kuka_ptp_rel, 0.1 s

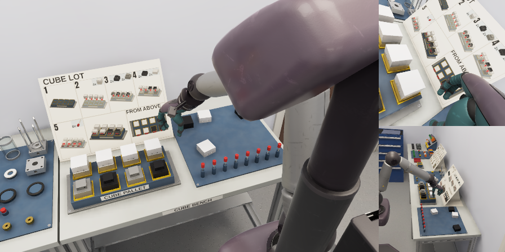R joints 2 24 18 101 17 23 -36, 560 169 919, -1 0 -100, 82 57 -1, 47, tips 14 16 124, 24 78 125, 6 78 126, -10 40 66, -21 39 59. Torso joints 586. Base. Camera -199 336 1602, 72 -22 -65, -31 -95 -2

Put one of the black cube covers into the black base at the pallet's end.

PTP_REL {A1 -3.25, A2 1.81, A3 -5.38, A4 -1.96, A5 -1.75, A6 -0.95, A7 6.05}
GRIP(55.0)
SET_thumb({thumb_x 0.5, thumb_y -1.6, thumb_z 0.0})
SET_index({index_x 0.0, index_y 1.5, index_z 0.0})
SET_middle({middle_x 0.0, middle_y 1.7, middle_z 0.0})
